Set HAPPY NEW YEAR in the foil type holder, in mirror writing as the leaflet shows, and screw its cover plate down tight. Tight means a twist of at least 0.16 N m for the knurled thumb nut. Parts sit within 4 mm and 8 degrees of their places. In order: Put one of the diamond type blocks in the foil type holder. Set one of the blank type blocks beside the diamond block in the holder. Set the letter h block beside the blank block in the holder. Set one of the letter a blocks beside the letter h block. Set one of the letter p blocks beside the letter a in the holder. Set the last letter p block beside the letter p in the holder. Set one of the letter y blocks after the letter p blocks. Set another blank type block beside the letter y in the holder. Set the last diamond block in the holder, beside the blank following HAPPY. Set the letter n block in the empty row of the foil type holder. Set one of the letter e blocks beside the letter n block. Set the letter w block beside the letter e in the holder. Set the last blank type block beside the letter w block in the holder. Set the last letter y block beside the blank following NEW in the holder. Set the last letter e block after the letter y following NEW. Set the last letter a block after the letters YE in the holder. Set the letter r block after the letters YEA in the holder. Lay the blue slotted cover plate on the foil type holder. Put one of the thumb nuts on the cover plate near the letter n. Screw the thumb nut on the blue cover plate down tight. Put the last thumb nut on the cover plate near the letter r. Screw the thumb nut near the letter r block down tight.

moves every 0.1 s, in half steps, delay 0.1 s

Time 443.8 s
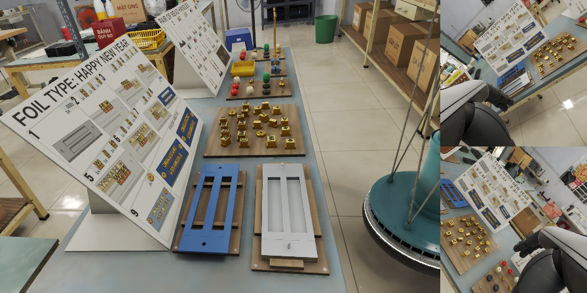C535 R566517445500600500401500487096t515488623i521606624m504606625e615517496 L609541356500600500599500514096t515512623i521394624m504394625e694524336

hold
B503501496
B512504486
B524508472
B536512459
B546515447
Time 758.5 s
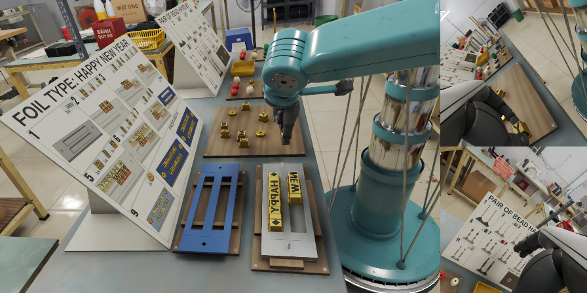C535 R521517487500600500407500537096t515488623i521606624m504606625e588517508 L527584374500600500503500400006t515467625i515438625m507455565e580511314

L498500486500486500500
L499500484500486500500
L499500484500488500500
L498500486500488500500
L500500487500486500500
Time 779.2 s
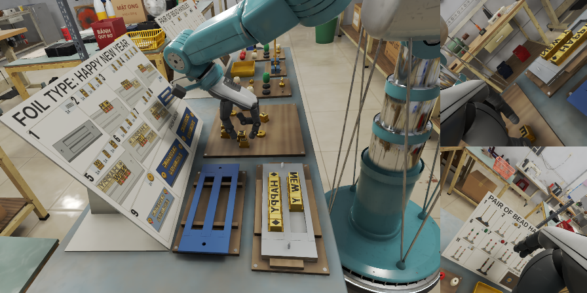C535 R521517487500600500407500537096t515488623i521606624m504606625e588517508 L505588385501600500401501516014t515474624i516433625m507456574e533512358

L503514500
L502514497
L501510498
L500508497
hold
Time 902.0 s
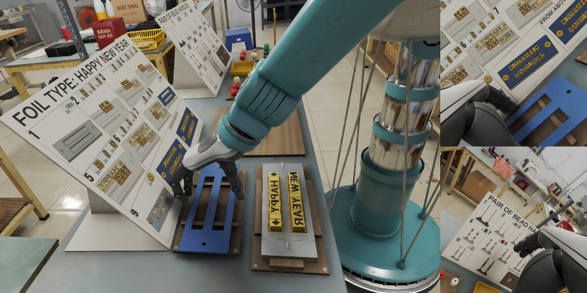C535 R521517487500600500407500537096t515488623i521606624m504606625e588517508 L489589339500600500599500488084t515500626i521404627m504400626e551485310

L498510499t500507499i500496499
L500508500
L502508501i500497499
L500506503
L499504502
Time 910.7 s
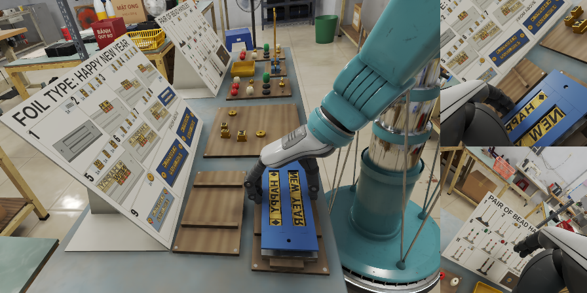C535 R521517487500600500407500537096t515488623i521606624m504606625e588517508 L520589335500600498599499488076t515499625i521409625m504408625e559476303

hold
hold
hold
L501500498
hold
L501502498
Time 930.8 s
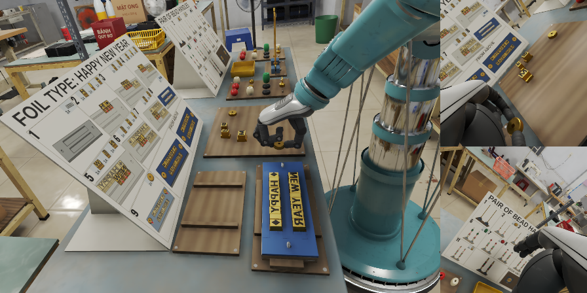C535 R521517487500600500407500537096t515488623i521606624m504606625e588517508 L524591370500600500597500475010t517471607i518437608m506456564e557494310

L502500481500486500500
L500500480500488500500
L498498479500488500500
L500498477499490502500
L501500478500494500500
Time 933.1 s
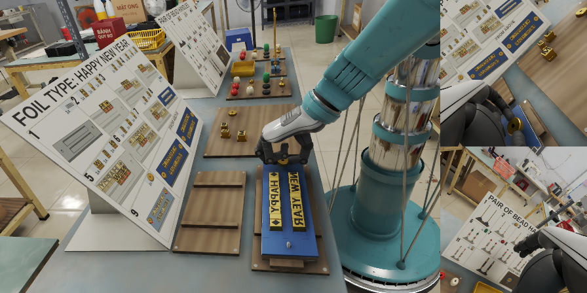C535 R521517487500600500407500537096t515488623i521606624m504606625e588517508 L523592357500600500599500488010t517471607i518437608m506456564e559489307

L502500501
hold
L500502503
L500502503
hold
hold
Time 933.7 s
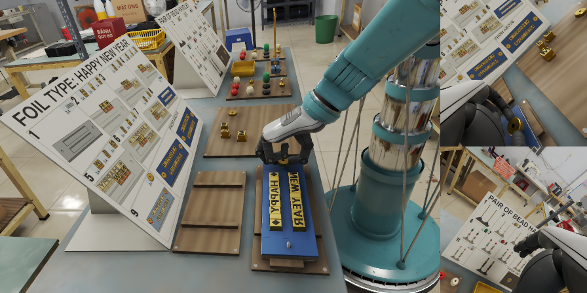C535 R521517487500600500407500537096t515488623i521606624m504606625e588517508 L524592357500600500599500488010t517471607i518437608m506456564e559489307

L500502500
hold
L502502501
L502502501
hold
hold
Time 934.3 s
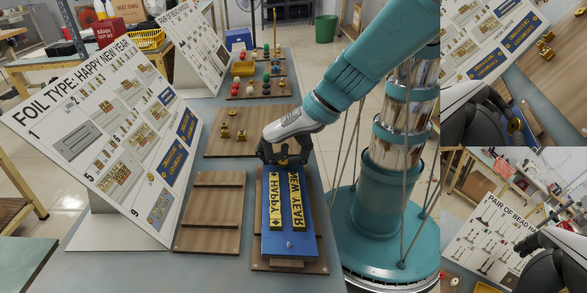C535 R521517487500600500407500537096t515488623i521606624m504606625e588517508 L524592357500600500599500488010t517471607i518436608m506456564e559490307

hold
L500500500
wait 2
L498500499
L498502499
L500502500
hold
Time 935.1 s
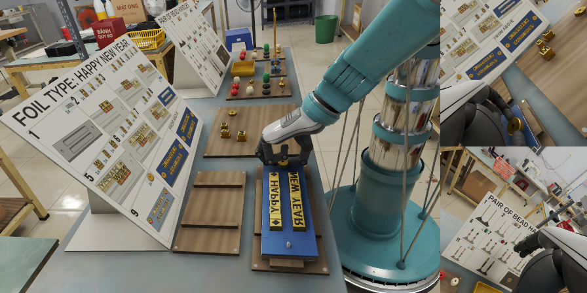C535 R521517487500600500407500537096t515488623i521606624m504606625e588517508 L524593357500600500599500488010t517471607i518436608m506456564e559490307

L500502500
hold
hold
L500502500
L498504499
L500500500
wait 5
Lt500496499
Lt500500499i500498500m500500502
Lt500503500i500495500m500500503
Lm500500503
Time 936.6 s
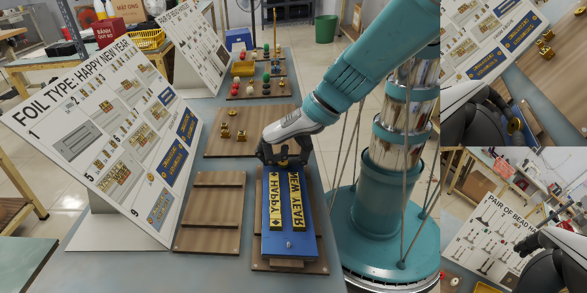C535 R521517487500600500407500537096t515488623i521606624m504606625e588517508 L524593357500600500599500488012t517472606i518434608m506456566e559490307

Lm500500502
Lm500500502
Lm500500502
Lt500499500i500502500
Lt500496499i500505499m500500501
Lt500494499i500508499m500500501
Lt500493499i501508499
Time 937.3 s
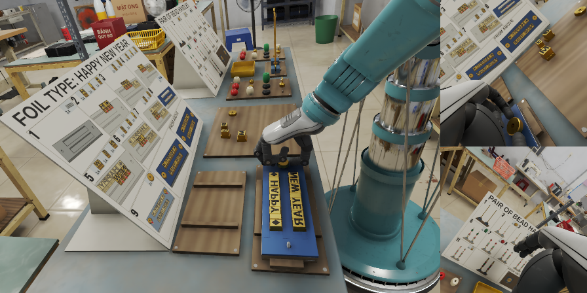C535 R521517487500600500407500537096t515488623i521606624m504606625e588517508 L524593357500600500599500488012t518472606i518435608m506456569e559490307

Lt499494499m500500501
Lt498495498i502505498
Lt497495498i503505498
Lt496494498i504506498
Lt496493499i504506498m500500501
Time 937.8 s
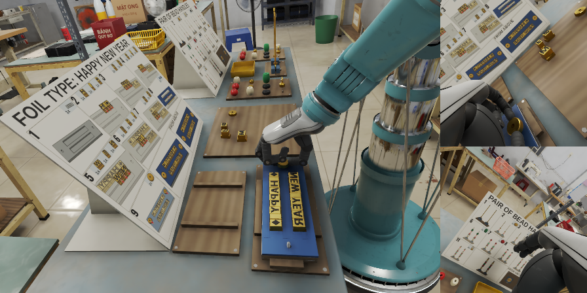C535 R521517487500600500407500537096t515488623i521606624m504606625e588517508 L523593357500600500599500488010t515470607i520437608m506456570e559490307

Lt496493499i504507498
Lt497492498
Lt498492498i502507498
hold
Lt497500500i503500500
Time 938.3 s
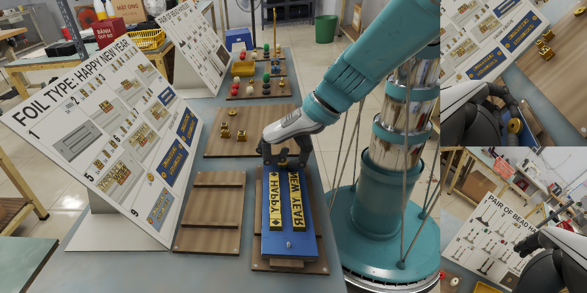C535 R521517487500600500407500537096t515488623i521606624m504606625e588517508 L524593357500600500599500488005t507467607i527440608m506456571e559490307

Lt496503500i503497500
Lt498503500i502496500
Lt503503500i498495500
Lt509504500i492495500
Lt512504500i489496500
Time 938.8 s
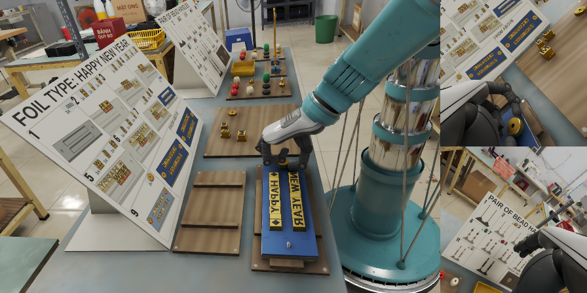C535 R521517487500600500407500537096t515488623i521606624m504606625e588517508 L523593357500600500599500488009t505470607i530436608m506456571e559490307

Lt510502499i491498499
Lt505499499i495502499
Lt502495499i499506499
Lt501493499i500508499
Lt499494499
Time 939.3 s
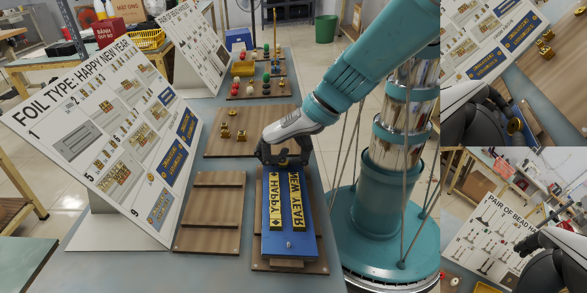C535 R521517487500600500407500537096t515488623i521606624m504606625e588517508 L524593357500600500599500488011t518471606i518436608m506456571e559490307

Li501505498
Lt497495499i502505498
Lt497494498i504506498
Lt496494498i504506498
Lt496493498i504507498
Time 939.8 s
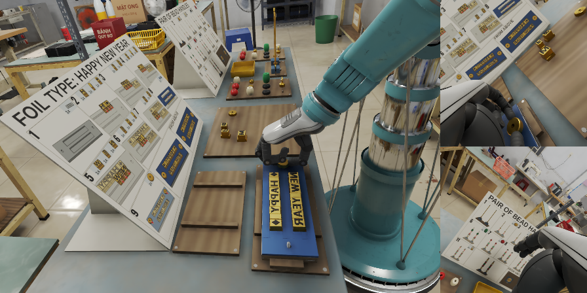C535 R521517487500600500407500537096t515488623i521606624m504606625e588517508 L524593357500600500599500488009t515470607i520436608m506456571e559490307

Lt496493499i503507498
Lt497492499i502507498
Lt498492498i501507498
Lt497499499i503501499
Lt496502500i503498500
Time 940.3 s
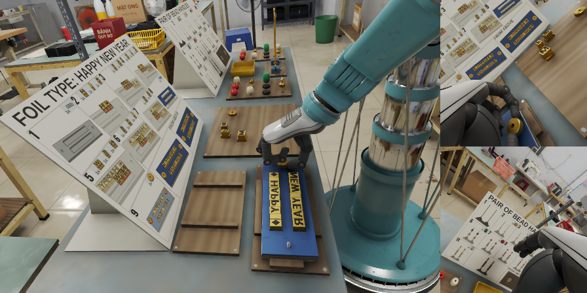C535 R521517487500600500407500537096t515488623i521606624m504606625e588517508 L524593357500600500599500488005t507467607i527440609m506456571e559490307

Lt497503500i503496500
Lt501503500i499495500
Lt507504500i494495500
Lt511504500i489495500
Lt511503500i489497500
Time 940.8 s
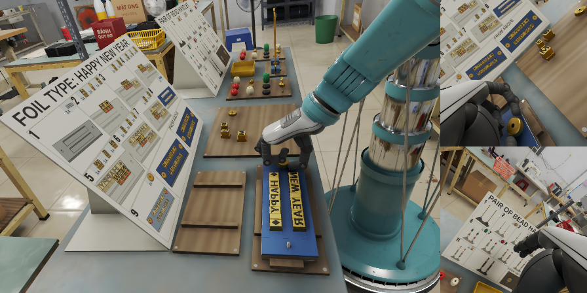C535 R521517487500600500407500537096t515488623i521606624m504606625e588517508 L523593357500600500599500488012t509471607i526434608m506456571e559490307

Lt507500499i493501499
Lt504496499i498505499
Lt501494499i500508499
Lt499494499i501507499
hold
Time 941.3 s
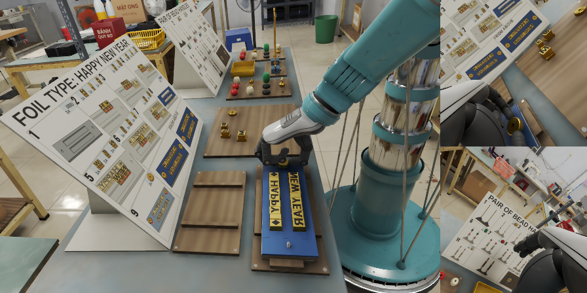C535 R521517487500600500407500537096t515488623i521606624m504606625e588517508 L524593357500600500599500488010t518471606i518436608m506456571e559490307

Lt498495499i502505498
Lt497494499i503506498
Lt496494498i504506498
Lt496493498i505507498
Lt496493498
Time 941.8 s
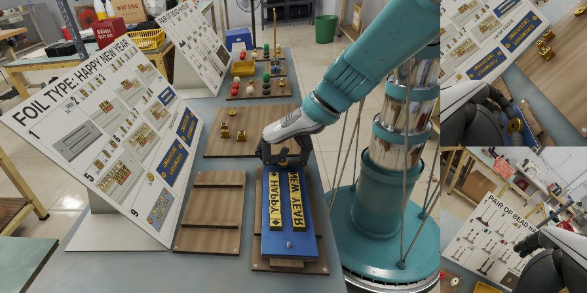C535 R521517487500600500407500537096t515488623i521606624m504606625e588517508 L524593357500600500599500488009t513470607i522437609m506456571e559490307

Lt497492498i503507498
Lt498492498i501507498
Lt497498500i502502500
Lt497501500i503499500
Lt496503500i503497500
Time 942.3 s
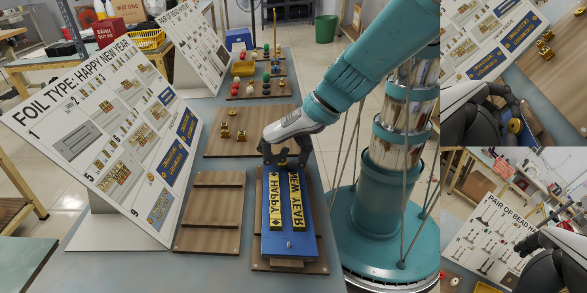C535 R521517487500600500407500537096t515488623i521606624m504606625e588517508 L524593357500600500599500488005t506467607i528440609m506456571e559490307

Lt499503500i501496500
Lt504503500i496495500
Lt510503500i491495500
Lt512503500i489496500
Lt509501499i492499499
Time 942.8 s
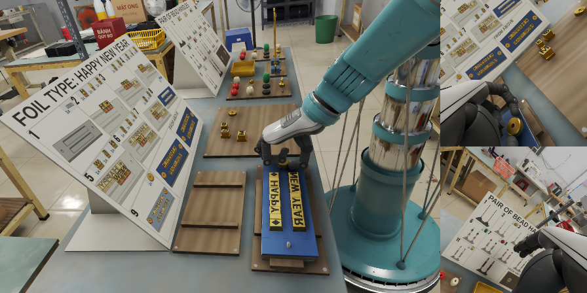C535 R521517487500600500407500537096t515488623i521606624m504606625e588517508 L523593357500600500599500488013t511472607i524433609m506456571e559490307

Lt505498499i496503499
Lt502495499i499507498
Lt500494499i500508498
Lt499495499i501506499
Lt498495499
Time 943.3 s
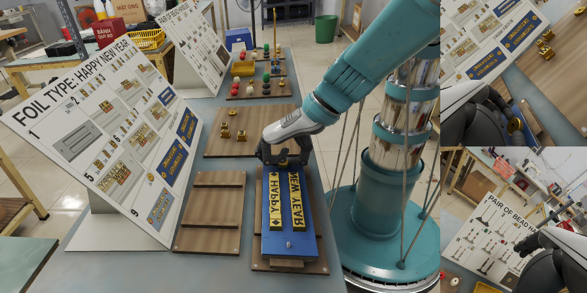C535 R521517487500600500407500537096t515488623i521606624m504606625e588517508 L524593357500600500599500488010t518471606i518436608m506456571e559490307

Lt497495498i503505498
Lt497494498i504506498
Lt496494498i504506498
Lt496493499i504507498
Lt496492499i503507498
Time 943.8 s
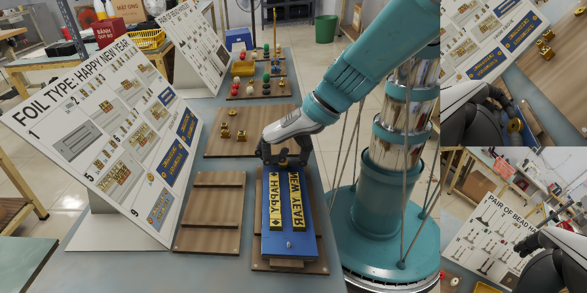C535 R521517487500600500407500537096t515488623i521606624m504606625e588517508 L524593357500600500599500488009t512470607i523437608m506456571e559490307

Lt497492498i502507498
hold
Lt497499500i502500500
Lt496502500i503497500
Lt497503500
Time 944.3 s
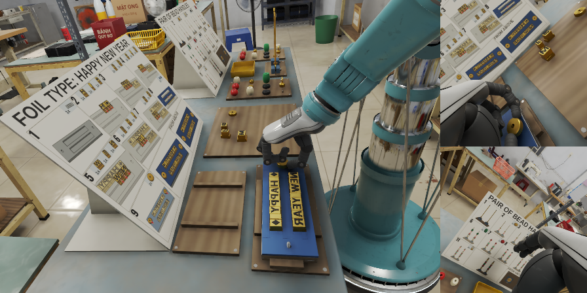C535 R521517487500600500407500537096t515488623i521606624m504606625e588517508 L524593357500600500599500488004t506467607i529440608m506456571e559490307

Lt502504500i499495500
Lt508504500i493495500
Lt512504500i489495500
Lt511502500i490498500
Lt506499499i494502499
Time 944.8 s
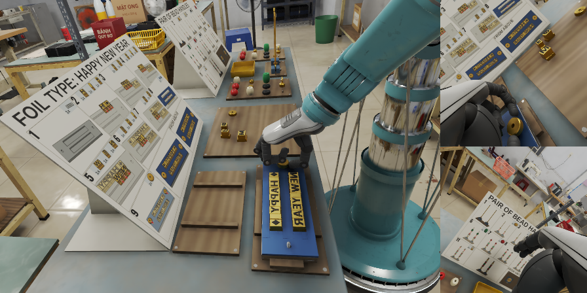C535 R521517487500600500407500537096t515488623i521606624m504606625e588517508 L524593357500600500599500488013t512472607i524433608m506456571e559490307

Lt502496499i498506499
Lt501493498i500508498
Lt499494499
Li501505499
Lt498495499i503505499
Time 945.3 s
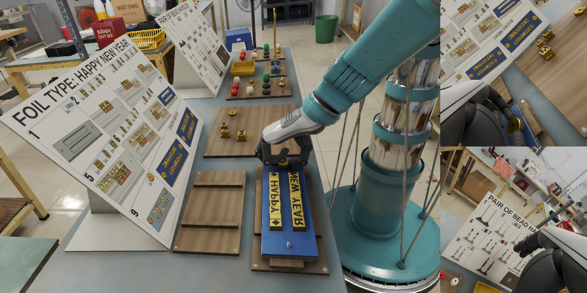C535 R521517487500600500407500537096t515488623i521606624m504606625e588517508 L524593357500600500599500488010t517471606i518436608m506456571e559490307

Lt497495498
Lt496494498i504506498
Lt496493499i504507498
Lt496493499i504507498
Lt497492498
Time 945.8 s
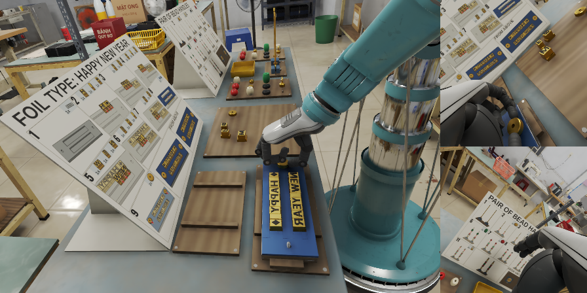C535 R521517487500600500407500537096t515488623i521606624m504606625e588517508 L524593357500600500599500488007t510469607i526438609m506456571e559490307

Lt498492498i500507498
Lt497498500i502502500
Lt496501500i503499500
Lt496503499i503497499
Lt500503499i500496499
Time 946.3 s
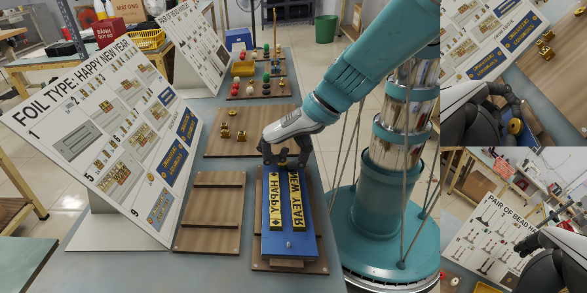C535 R521517487500600500407500537096t515488623i521606624m504606625e588517508 L524593357500600500599500488006t504468607i530439609m506456571e559490307

Lt506504500i495495500
Lt511504500i490495500
Lt512503500i489496500
Lt508500500i493500500
Lt504497499i497504499
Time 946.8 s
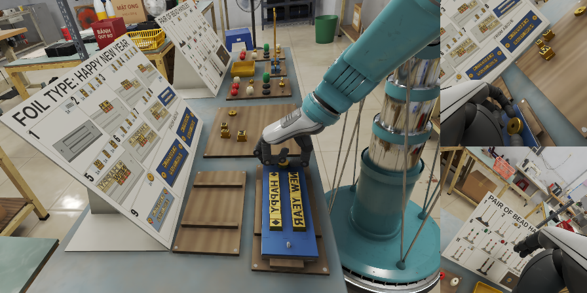C535 R521517487500600500407500537096t515488623i521606624m504606625e588517508 L523593357500600500599500488014t516473606i518432608m506456571e559490307

Lt502494499i500507499
Lt501494499i501507499
Lt499495499i501506499
Lt498495499i502505498
Lt497495499i503505498
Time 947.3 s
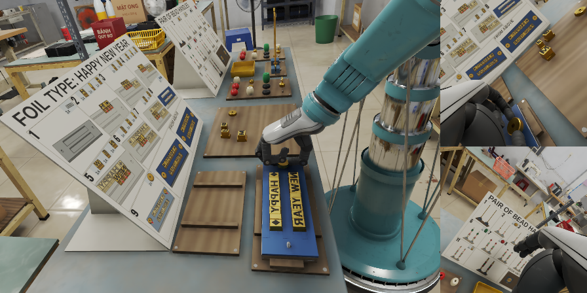C535 R521517487500600500407500537096t515488623i521606624m504606625e588517508 L524593357500600500599500488010t517470607i519436608m506456571e559490307

Lt496494498i503506498
Lt496494498i504506498
Lt496493498i504507498
Lt497492499i503507498
Lt497492499i501507498
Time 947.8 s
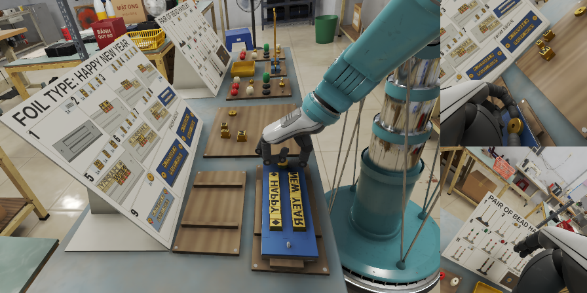C535 R521517487500600500407500537096t515488623i521606624m504606625e588517508 L524593357500600500599500488007t510469607i526438608m506456571e559490307

hold
Lt497500500i503500500
Lt496503499i503497499
Lt498503499
Lt503504500i497495500
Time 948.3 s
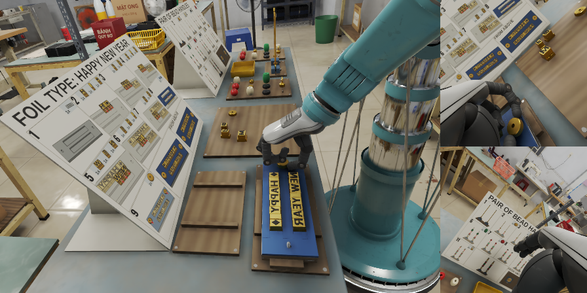C535 R521517487500600500407500537096t515488623i521606624m504606625e588517508 L524593357500600500599500488007t504469606i530438608m506456571e559490307

Lt509504500i492495500
Lt512503500i489495500
Lt510501500i491498500
Lt506499500i495502500
Lt502496499i498507499
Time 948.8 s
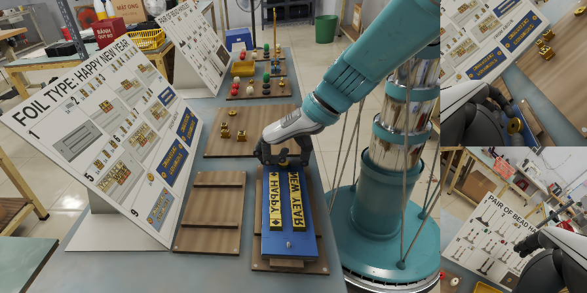C535 R521517487500600500407500537096t515488623i521606624m504606625e588517508 L523593357500600500599500488014t516473606i519432608m506456571e559490307

Lt501494499i500508499
Lt499494499i501507499
Li502505498
Lt498495499i503505498
Lt496494498i503506498
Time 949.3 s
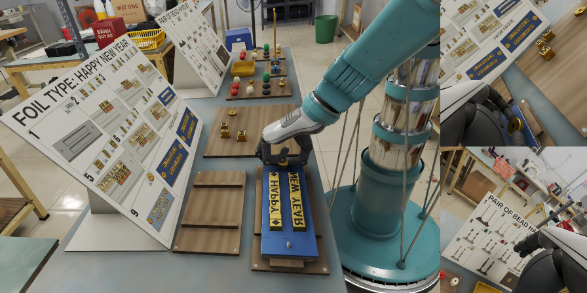C535 R521517487500600500407500537096t515488623i521606624m504606625e588517508 L524593357500600500599500488009t516470607i519436608m506456571e559490307

Lt496494498i504506498
Lt496493498i504507498
Lt496493498i503507498
Lt497492498i502507498
hold
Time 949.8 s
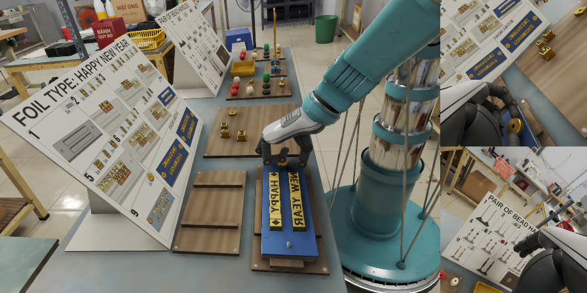C535 R521517487500600500407500537096t515488623i521606624m504606625e588517508 L524593357500600500599500488006t508468607i526439609m506456571e559490307

Lt497498500i502501500
Lt496502500i503498500
Li503497500
Lt501503499i500496499
Lt507504500i494495500
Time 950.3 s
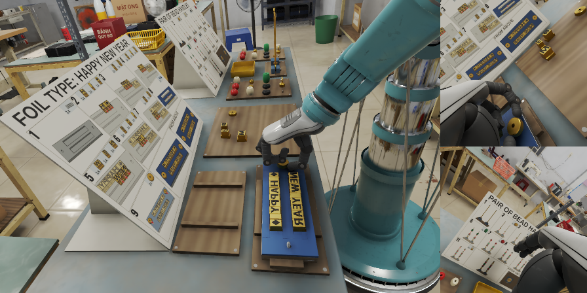C535 R521517487500600500407500537096t515488623i521606624m504606625e588517508 L523593357500600500599500488008t504469606i530437608m506456571e559490307

Lt512504500i490495500
Lt511503500i489497500
Lt507500499i493501499
Lt503497500i497505499
Lt501494499i500508498
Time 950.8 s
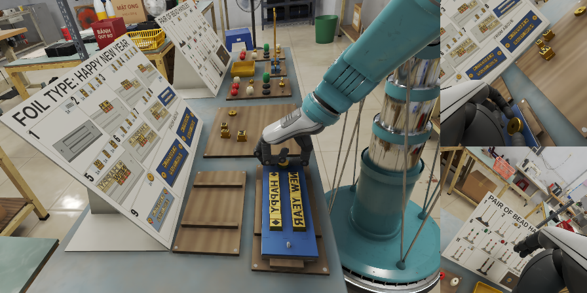C535 R521517487500600500407500537096t515488623i521606624m504606625e588517508 L524593357500600500599500488012t517472606i518434608m506456571e559490307

Lt499494499i501507499
hold
Lt498495499i502505499
Lt497495498i503505498
Lt496494498i504506498
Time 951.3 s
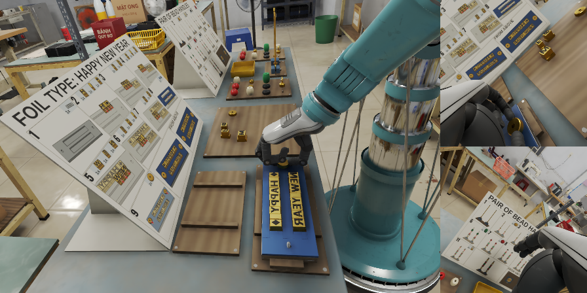C535 R521517487500600500407500537096t515488623i521606624m504606625e588517508 L524593357500600500599500488009t515470607i519436608m506456571e559490307

L500502500t496493499i505507498
Lt496493499i504507498
Lt497492499i503507498
Lt498492498
Lt497498500i502502500
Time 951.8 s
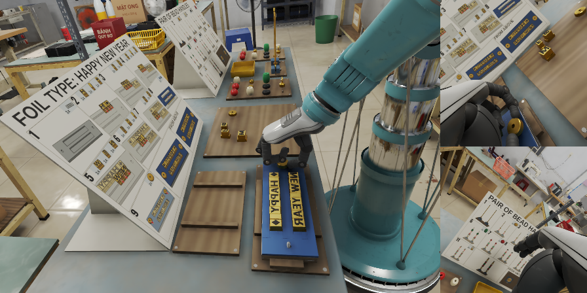C535 R521517487500600500407500537096t515488623i521606624m504606625e588517508 L524593357500600500599500488005t507468607i528439608m506456571e559490307

Lt497501500i503499500
Lt496503500i503497500
Lt499503500i501496500
Lt504503500i496495500
Lt510504500i491495500
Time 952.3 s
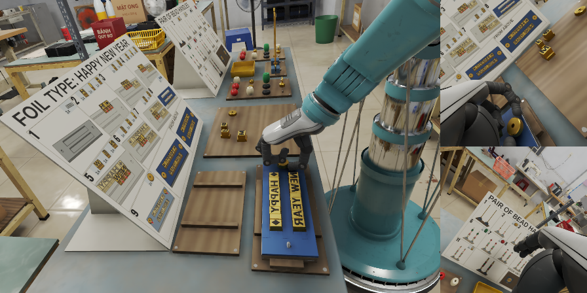C535 R521517487500600500407500537096t515488623i521606624m504606625e588517508 L523593357500600500599500488009t504470607i530436609m506456571e559490307

Lt512503500i489496500
Lt509501499i492499499
Lt505498499i496503499
Lt502495499i499507499
Lt501493499i500508499
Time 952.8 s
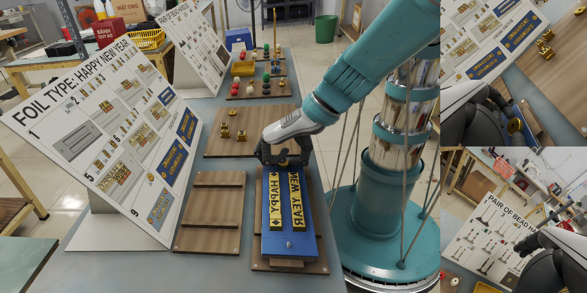C535 R521517487500600500407500537096t515488623i521606624m504606625e588517508 L524593357500600500599500488012t517472606i518434608m506456571e559490307

Lt499494499
Lt498495499i501505498
Lt497495499i503506498
Lt497495498i504506497
Lt496494498i505506498
Lt496493498i504507498
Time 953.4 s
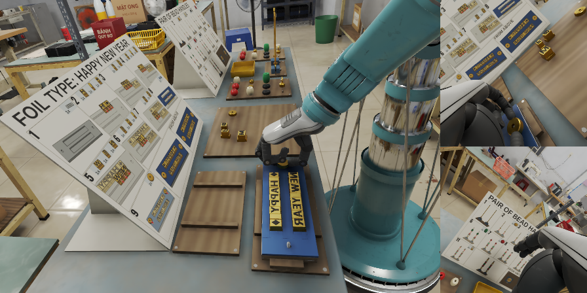C535 R521517487500600500407500537096t515488623i521606624m504606625e588517508 L524593357500600500599500488009t514470607i521437609m506456571e559490307

Lt496492499i503507498
Li502507498
Lt499492498
Lt497499499i502501499
Lt496502500i503497500
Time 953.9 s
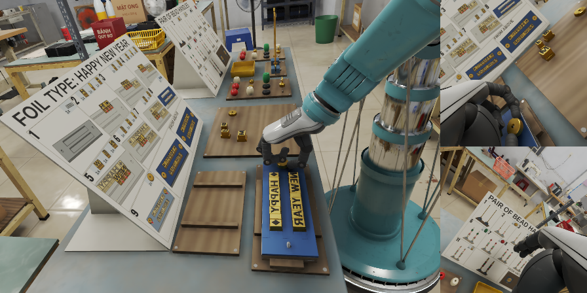C535 R521517487500600500407500537096t515488623i521606624m504606625e588517508 L524593357500600500599500488004t507467607i528440608m506456571e559490307

Lt497503500
Lt502504500i499495500
Lt508504500i493495500
Lt512504500i489495500
Lt511502500i490498500
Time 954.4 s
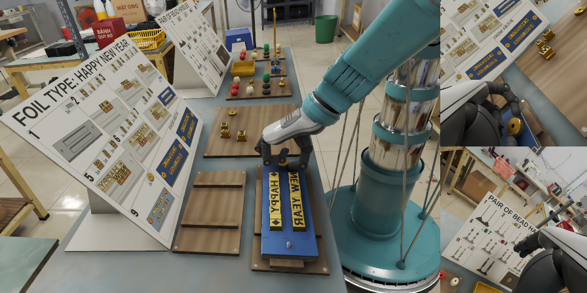C535 R521517487500600500407500537096t515488623i521606624m504606625e588517508 L523593357500600500599500488011t507471606i528434608m506456571e559490307

Lt506499499i494502499
Lt503496499i498506499
Lt501494499i500508498
Lt500494499
Lt498495499i501505499
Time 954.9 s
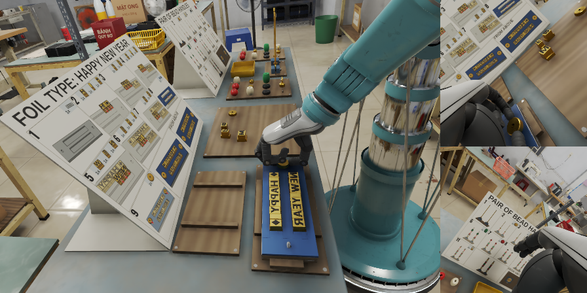C535 R521517487500600500407500537096t515488623i521606624m504606625e588517508 L523593357500600500599500488010t517471606i518436608m506456571e559490307

Li503505499
Lt497495498
Lt496494499i504506498
Lt496493499i504507498
Lt496493499i504507498
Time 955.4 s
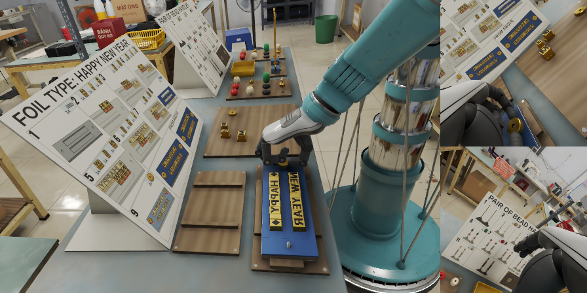C535 R521517487500600500407500537096t515488623i521606624m504606625e588517508 L524593357500600500599500488009t513470607i522437609m506456571e559490307

Lt497492498i502507497
Lt498492498
Lt497498500i502502500
Lt496501500i503499500
Lt496503500i503497500
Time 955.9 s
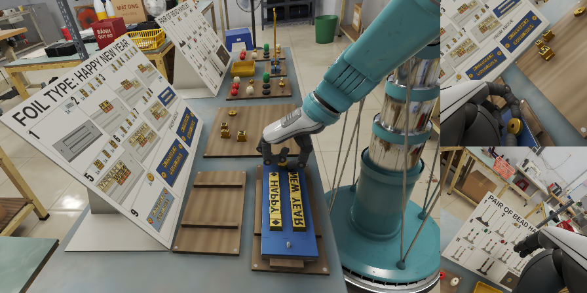C535 R521517487500600500407500537096t515488623i521606624m504606625e588517508 L524593357500600500599500488005t505467607i529440609m506456571e559490307

Lt500503499i500496499
Lt506504500i495495500
Lt511504500i490495500
Lt512503500i489496500
Lt508501500i493500500
